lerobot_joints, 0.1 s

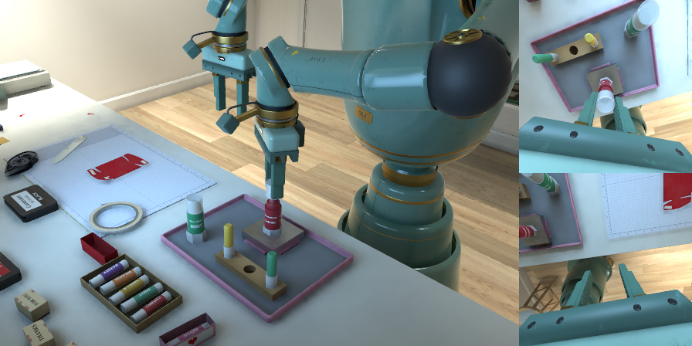R joints 101 29 -102 114 -122 95 -149, 419 -90 912, 1 1 -100, 42 -91 0, 48. L joints 90 37 -99 112 106 -95 93, 434 141 857, 0 0 -100, -21 -98 0, 29. Torso joints 292. Camera 765 790 1297, -37 -79 -50, -91 42 1
{"right_j1.pos": 100.9, "right_j2.pos": 29.4, "right_j3.pos": -101.6, "right_j4.pos": 114.1, "right_j5.pos": -121.9, "right_j6.pos": 94.9, "right_j7.pos": -148.7, "right_grip.pos": 43, "left_j1.pos": 90.0, "left_j2.pos": 37.3, "left_j3.pos": -98.8, "left_j4.pos": 111.8, "left_j5.pos": 106.3, "left_j6.pos": -95.2, "left_j7.pos": 93.1, "left_grip.pos": 26, "t1.pos": 292.1}

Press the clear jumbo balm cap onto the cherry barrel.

{"right_j1.pos": 100.9, "right_j2.pos": 29.4, "right_j3.pos": -101.6, "right_j4.pos": 114.1, "right_j5.pos": -121.9, "right_j6.pos": 94.9, "right_j7.pos": -148.7, "right_grip.pos": 43, "left_j1.pos": 89.6, "left_j2.pos": 37.2, "left_j3.pos": -98.9, "left_j4.pos": 111.5, "left_j5.pos": 106.0, "left_j6.pos": -95.0, "left_j7.pos": 92.9, "left_grip.pos": 0, "t1.pos": 292.1}
